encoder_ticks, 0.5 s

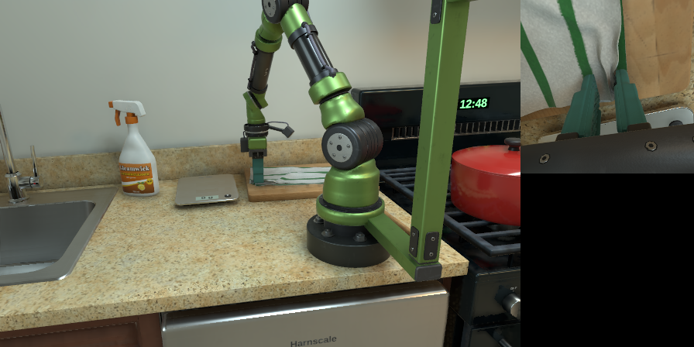R joints 52 28 -21 114 3 47 -89, 132 -360 42, 0 0 -100, 11 99 0, 20. Camera 271 681 394, -13 -94 -31, -99 15 -4
2644,2367,1810,3342,2078,2586,1039,20

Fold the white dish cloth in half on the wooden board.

2627,2313,1791,3330,2025,2660,1042,20
